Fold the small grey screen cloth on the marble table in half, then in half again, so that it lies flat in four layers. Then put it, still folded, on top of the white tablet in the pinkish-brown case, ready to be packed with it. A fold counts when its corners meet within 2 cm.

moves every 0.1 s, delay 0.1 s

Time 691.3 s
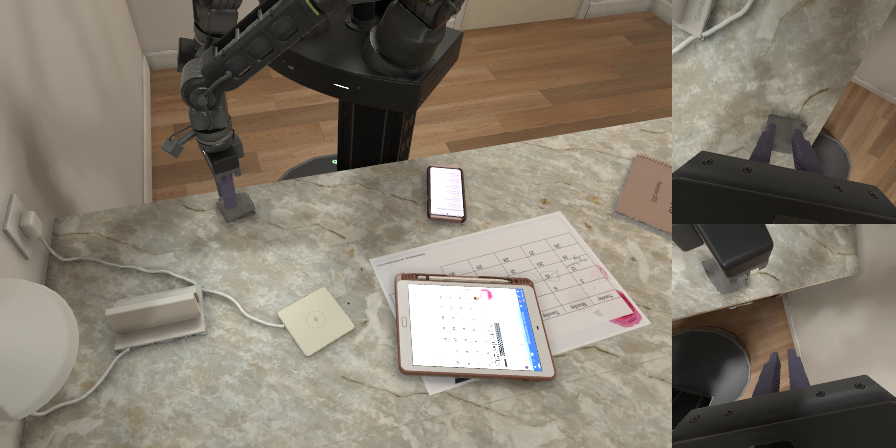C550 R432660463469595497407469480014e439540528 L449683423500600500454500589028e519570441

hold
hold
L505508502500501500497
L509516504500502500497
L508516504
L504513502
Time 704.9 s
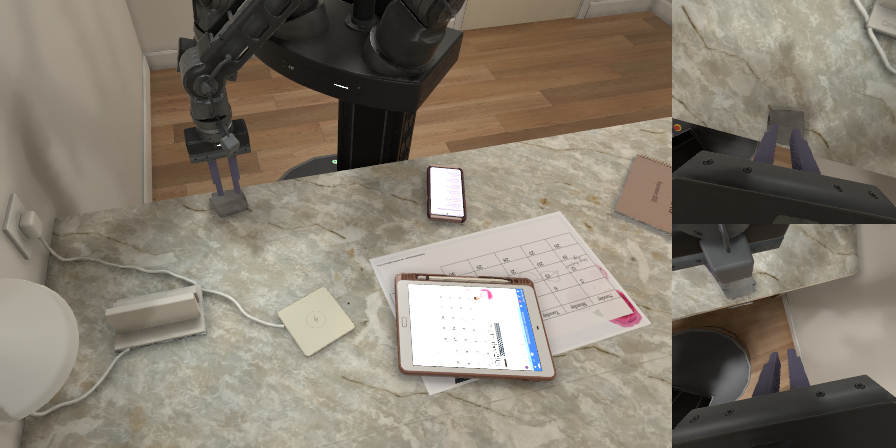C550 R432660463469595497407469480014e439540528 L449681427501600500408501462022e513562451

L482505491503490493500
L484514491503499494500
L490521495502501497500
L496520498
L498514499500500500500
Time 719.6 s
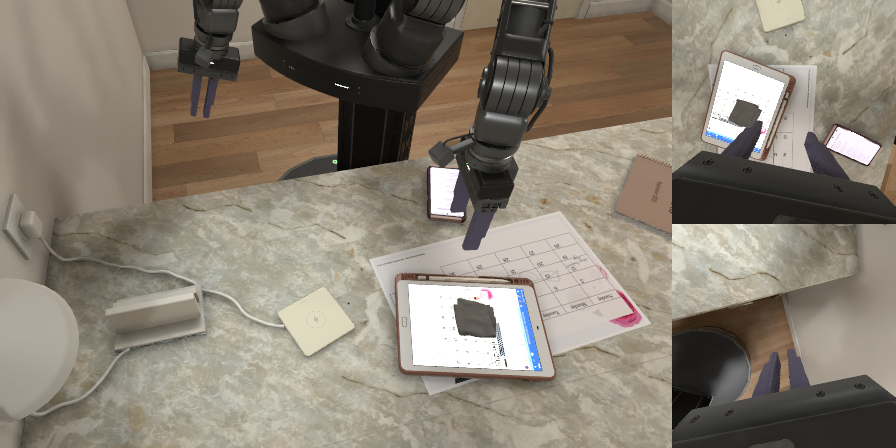C550 R432660463469595497407469480014e439540528 L557655383500600500490500600070e573548457

hold
hold
hold
hold
hold
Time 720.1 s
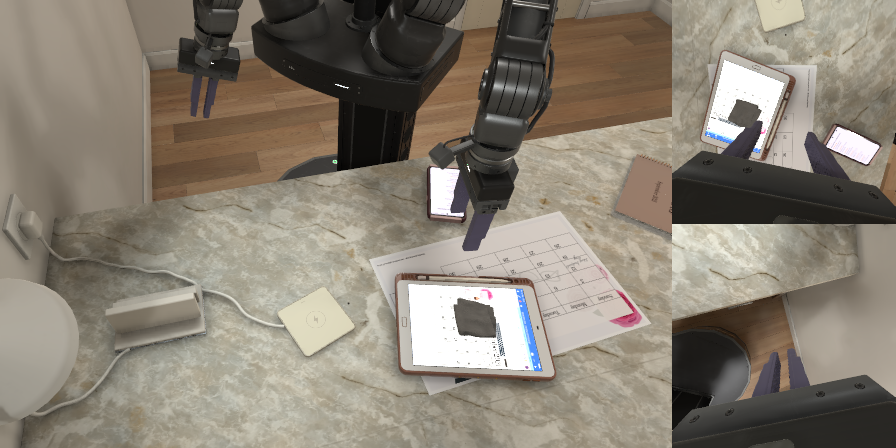C550 R432660463469595497407469480014e439540528 L557655383499600500490500600070e573548457

hold
hold
hold
hold
hold
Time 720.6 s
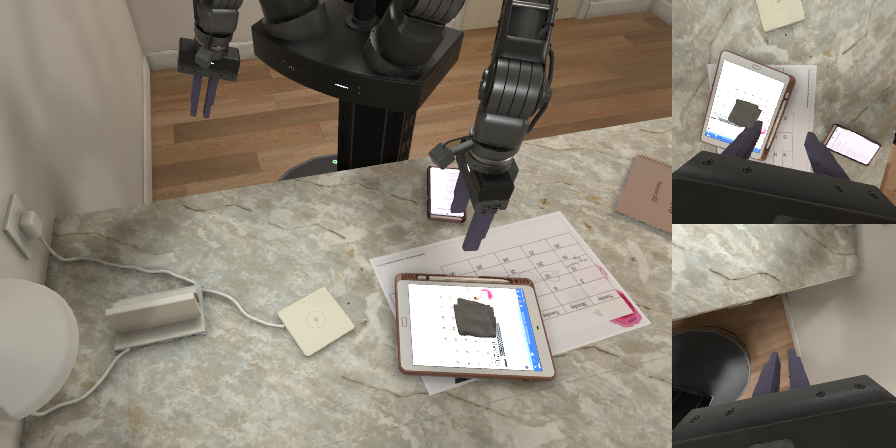C550 R432660463469595497407469480014e439540528 L557655383499600500490500600070e573548457

done
